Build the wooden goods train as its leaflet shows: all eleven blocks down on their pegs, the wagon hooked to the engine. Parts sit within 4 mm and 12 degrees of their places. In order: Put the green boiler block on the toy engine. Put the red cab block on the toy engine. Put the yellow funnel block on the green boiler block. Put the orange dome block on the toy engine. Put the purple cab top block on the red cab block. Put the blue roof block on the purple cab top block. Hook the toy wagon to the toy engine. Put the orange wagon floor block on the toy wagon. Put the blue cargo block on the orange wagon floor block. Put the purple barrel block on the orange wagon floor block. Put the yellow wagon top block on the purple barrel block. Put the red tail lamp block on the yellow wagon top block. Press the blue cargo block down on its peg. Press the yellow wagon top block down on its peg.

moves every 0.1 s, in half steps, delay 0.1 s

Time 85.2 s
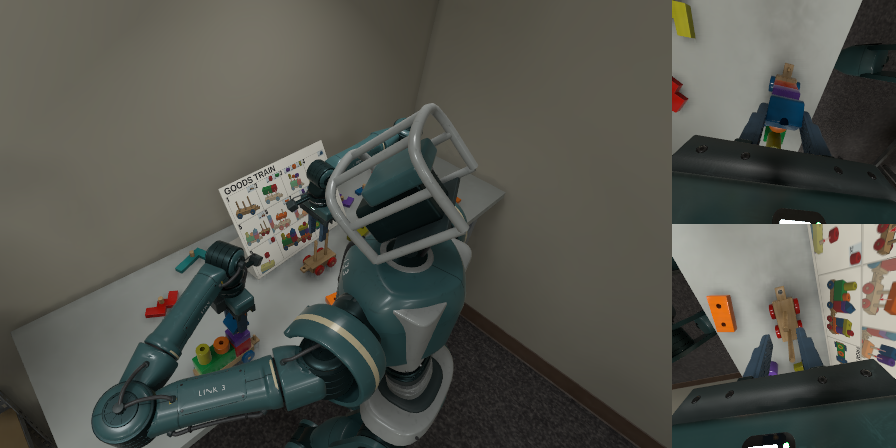C541 R504698461498600500430498572034e563637506 L458700384501600501569500428044e436660314

L498506502
L498516502
L500524502
L500528500
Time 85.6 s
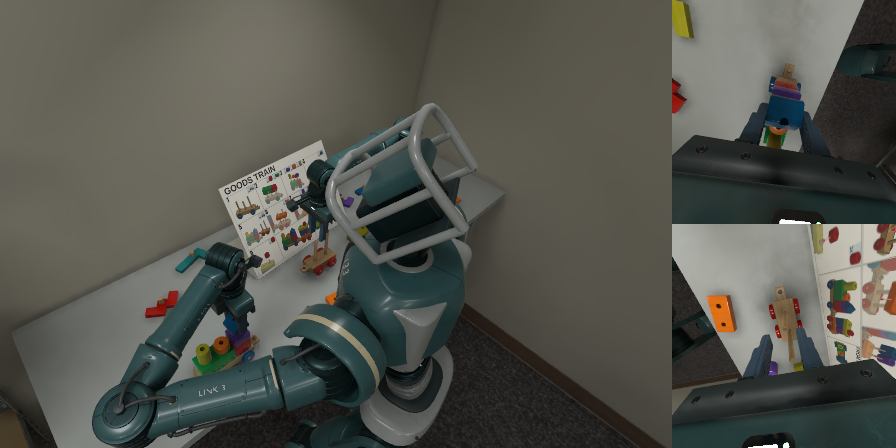C541 R504698461498600500430498572034e563637506 L457702384501600501569500428044e436661314

L502528498
L502526498
L502516498
L500506500
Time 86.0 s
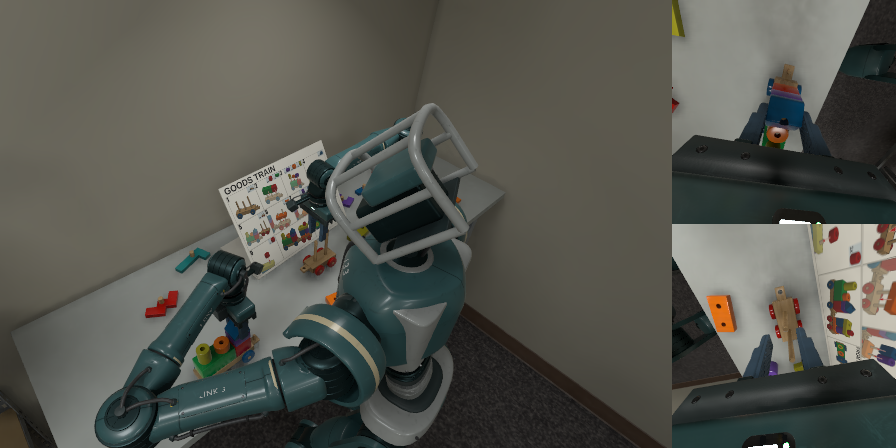C541 R504698461498600500430498572034e563637506 L458708384501600501569500428044e436663313

hold
L500502500500500500500
hold
L500502500500500500514
hold
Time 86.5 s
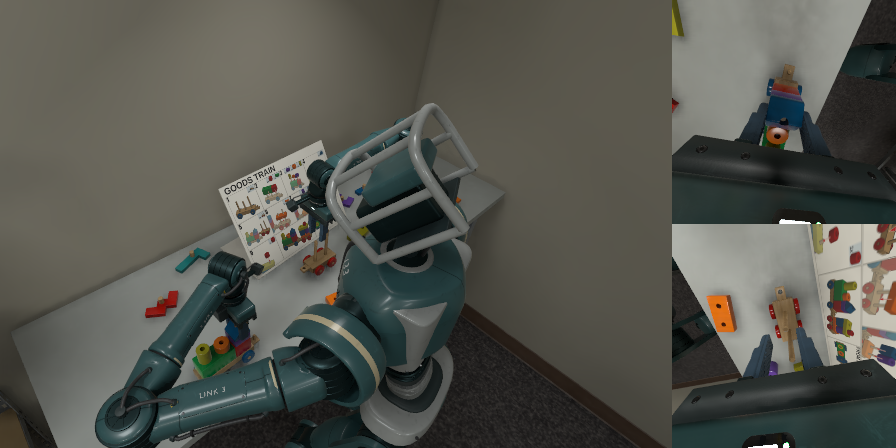C541 R504698461497600500430498572034e563637506 L458708384500600501569501428044e436664313

hold
hold
hold
hold
R498518500 L500478500
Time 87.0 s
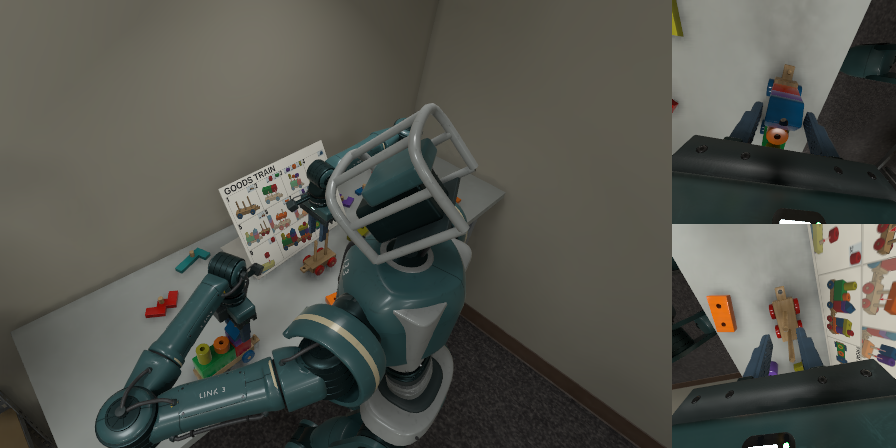C541 R504698461498600500430498572034e563637506 L458708384500600501569500428058e436664313

R498538502 L497456503500502500500
R500554502 L478442524500506500505
R500558502 L456444544500510500500
R500554502 L435458564500514500500
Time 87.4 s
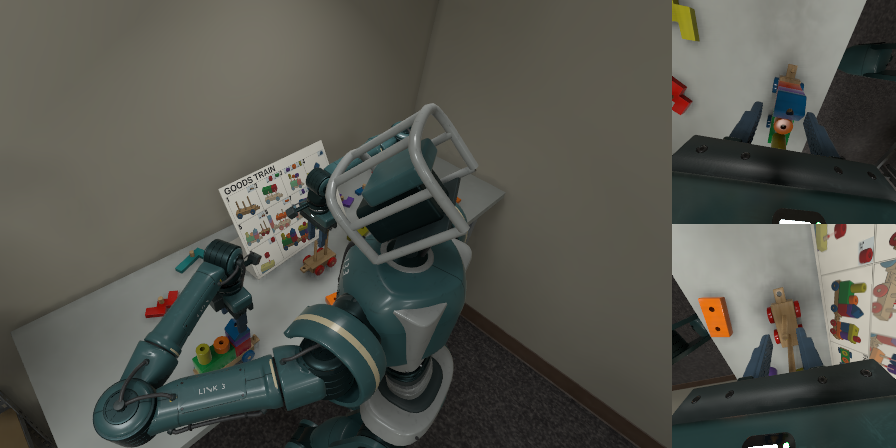C541 R504706461498600500430498572034e562640506 L455699387500600501567501426062e435661315

R498544502500500500466 L423476573500516500500e488482565
R498524502 L417486574500516502500e489472559
R500508500 L415490572500516502500e495468560
L417498570502516502500e497478563
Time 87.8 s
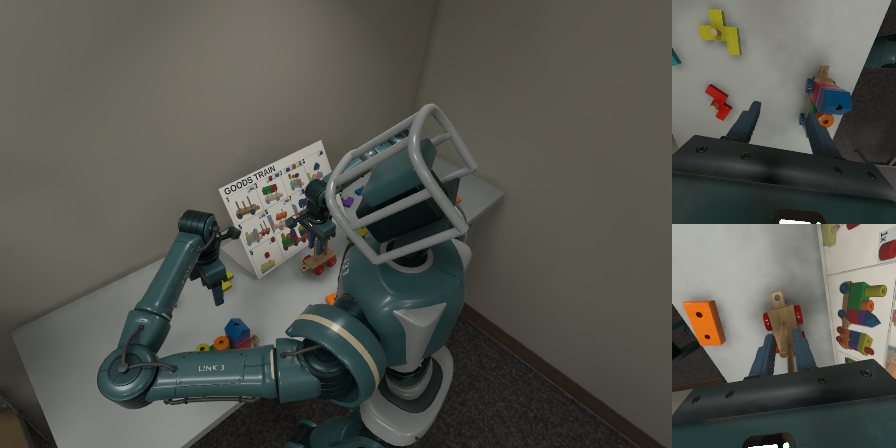C541 R504713462498600500430499572020e560644507 L439694402501600501559500419063e433656327

L426504568502516502505
L444512551502512502500
L464518533500508502500
R500500500 L483516515500504500497
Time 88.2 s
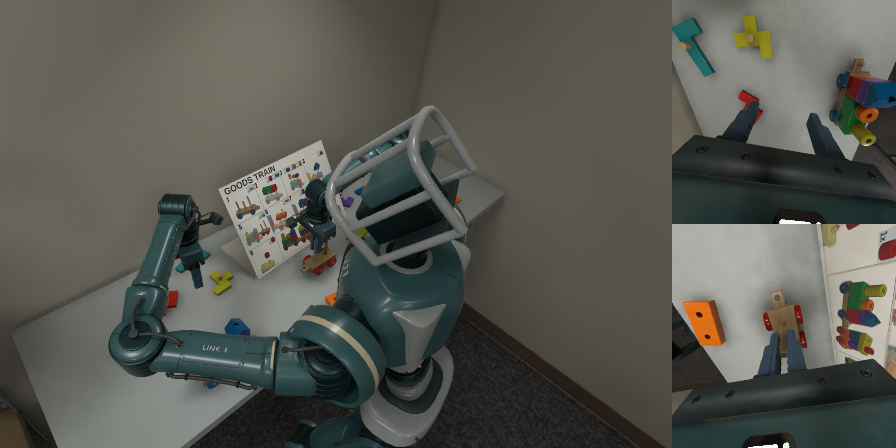C541 R504713462498600500430498572009e561644507 L426695414500600500550500414068e432654339

R500496500 L495506505502502500500
R498480500
R498460500e506476499 L500500500
R500452500
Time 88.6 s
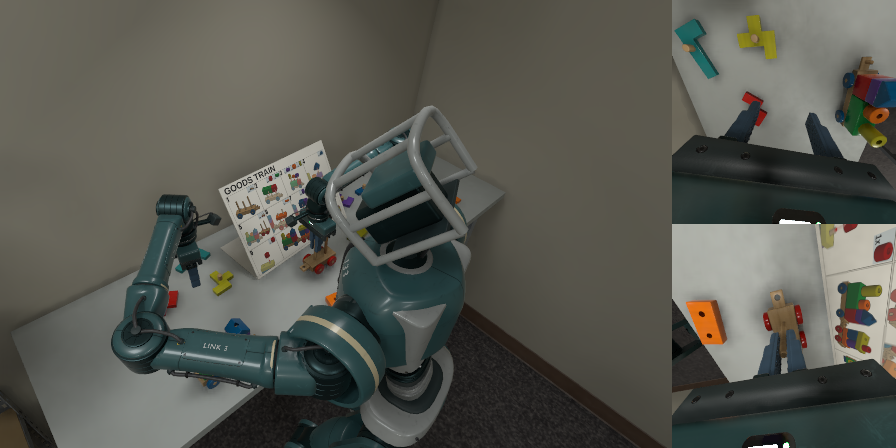C541 R503711462498600500430498572009e561644507 L424696415500600501549501413065e432654341

R500454500
R500472500
hold
R500498500
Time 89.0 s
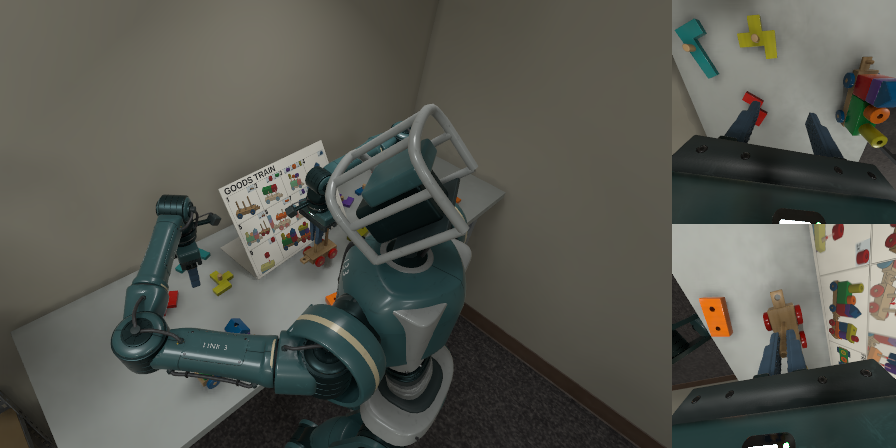C541 R504703462498600500430498572009e562640506 L424696415500600501549501413065e432654341

hold
R498498498
R493490484
R486480468
R476478442
R468486421
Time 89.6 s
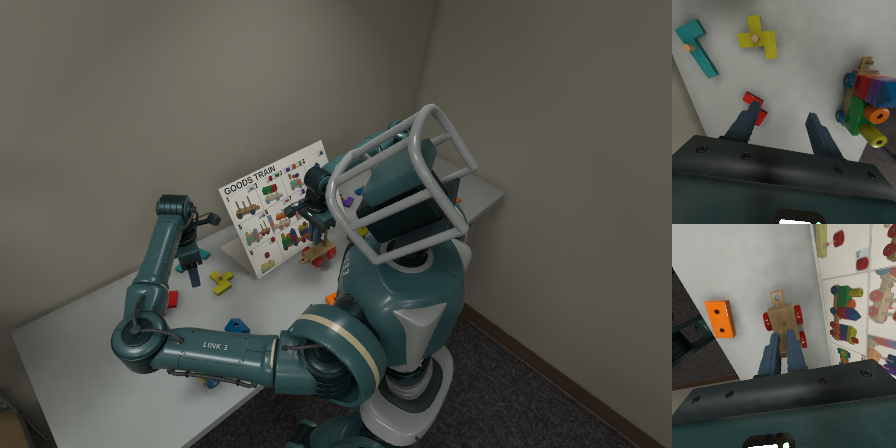C541 R502701459498600500430498572009e559638506 L424696415500600501549501413065e432654341

R463492404e402474461
R460496399e398476450
R457500395e395482438
R458508393500498500500e398492433
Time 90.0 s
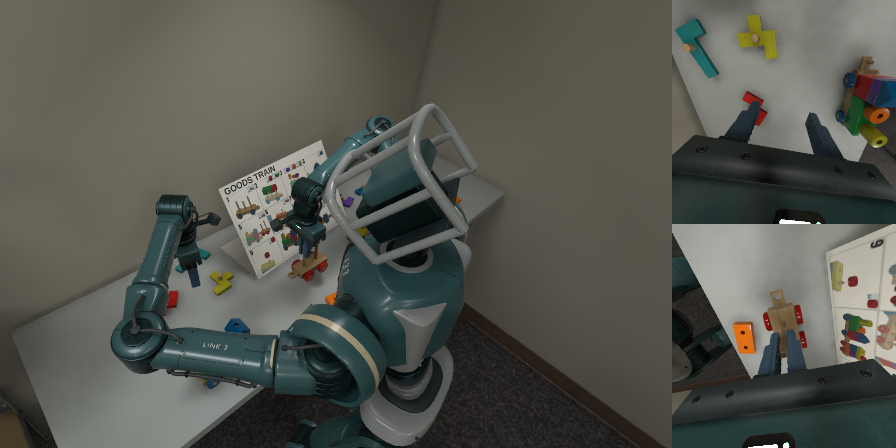C541 R495699440498600501430498572009e540633498 L424696415500600501549501413065e432654341

R456512392e401500426
R456512399e414502424
R457514407e426506425
R458518419e437512429
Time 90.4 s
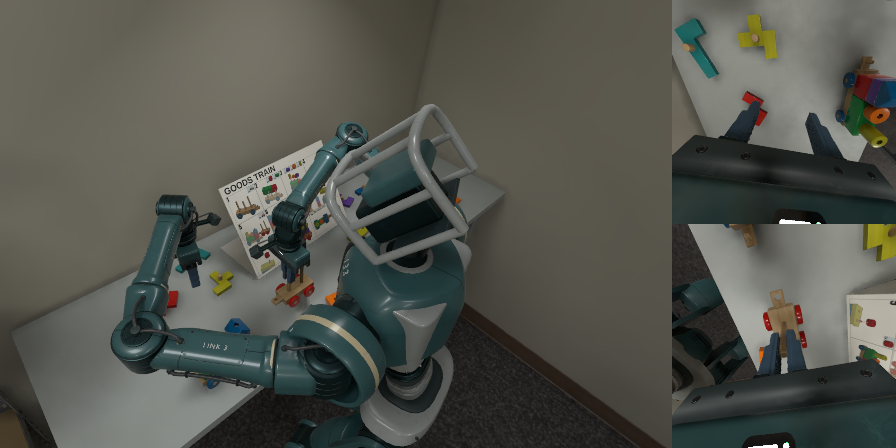C541 R486701419498600501430498571009e520633483 L424696415500600501549501413065e432654341

R469522442e458510448
R483522464e476510470
R495514485
hold
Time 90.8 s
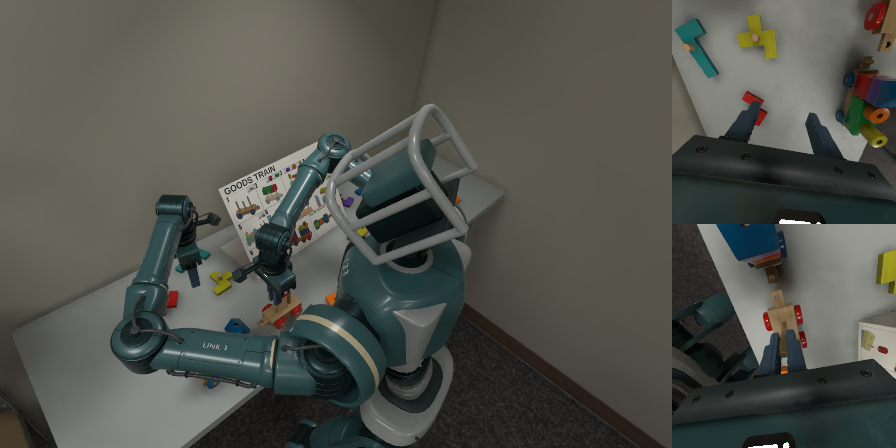C541 R479705405498600501430498571009e510635471 L424696415500600501549501413065e432654341

hold
hold
hold
R490500488
R480502477500498500500
